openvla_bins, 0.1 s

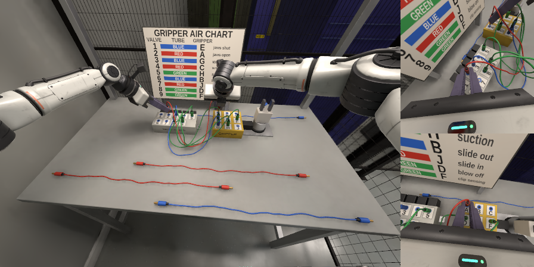R 85 -124 670, 4 18 98, 100 6 -6, 13. L -161 -116 662, 51 27 82, 57 60 -56, 13. Camera 1358, 0 -68 -73

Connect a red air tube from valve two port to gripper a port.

129 129 130 128 128 128 0 128 129 129 128 128 128 0
